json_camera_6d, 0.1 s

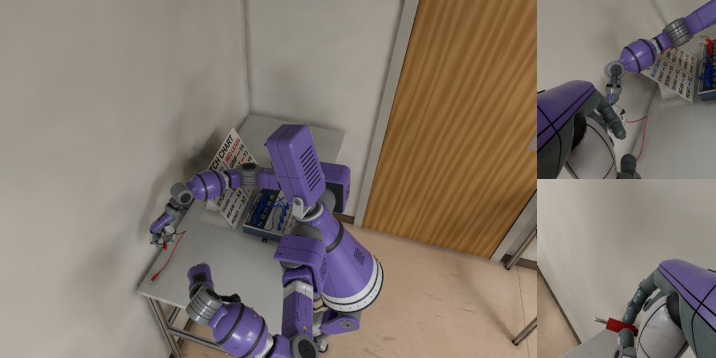R -403 261 1522, 12 93 35, -96 19 -19, 1, tips 17 34 107, 20 55 108, 7 45 63, -10 43 56. L -187 317 1177, -7 50 86, 29 84 -46, 10, tips 18 -29 106, 18 -65 107, 6 -43 75, -10 -40 66. Base. Camera 1466, -1 -71 -70
{"right": {"position": [-0.403, 0.261, 1.522], "rotation": [0.248, 0.318, -0.915, -0.962, 0.195, -0.192], "gripper": 0.001, "thumb": [0.017, 0.034, 0.107], "index": [0.020, 0.055, 0.108], "middle": [0.007, 0.045, 0.063], "ring": [-0.010, 0.043, 0.056]}, "left": {"position": [-0.187, 0.317, 1.177], "rotation": [0.954, -0.217, 0.208, 0.292, 0.836, -0.464], "gripper": 0.010, "thumb": [0.018, -0.029, 0.106], "index": [0.018, -0.065, 0.107], "middle": [0.006, -0.043, 0.075], "ring": [-0.010, -0.040, 0.066]}, "base": [0.000, 0.000, 0.000]}

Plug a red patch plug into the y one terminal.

{"right": {"position": [-0.390, 0.208, 1.492], "rotation": [0.452, 0.365, -0.814, -0.879, 0.335, -0.339], "gripper": 0.000, "thumb": [0.018, 0.042, 0.102], "index": [0.021, 0.046, 0.102], "middle": [0.007, 0.045, 0.063], "ring": [-0.010, 0.043, 0.056]}, "left": {"position": [-0.187, 0.317, 1.177], "rotation": [0.954, -0.217, 0.208, 0.292, 0.836, -0.464], "gripper": 0.010, "thumb": [0.017, -0.029, 0.106], "index": [0.017, -0.065, 0.107], "middle": [0.006, -0.044, 0.074], "ring": [-0.010, -0.041, 0.065]}, "base": [0.000, 0.000, 0.000]}
